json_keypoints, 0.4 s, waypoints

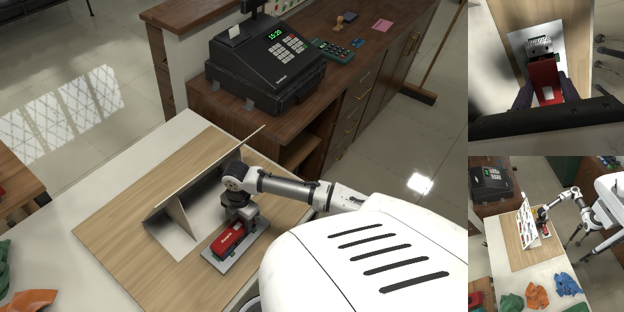R 540 -281 75, -10 0 -99, -99 -1 10, 45. Base. Camera 202 131 1004, 44 -49 -75, -75 -66 0
{"arm": {"points": [551.9, -281.2, 194.1, 572.1, -280.9, 71.5, 507.4, -281.3, 78.1]}, "base": [0.0, 0.0, 0.000]}

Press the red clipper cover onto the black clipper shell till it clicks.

{"arm": {"points": [551.8, -283.0, 190.8, 567.4, -282.7, 68.7, 512.6, -282.9, 74.1]}}
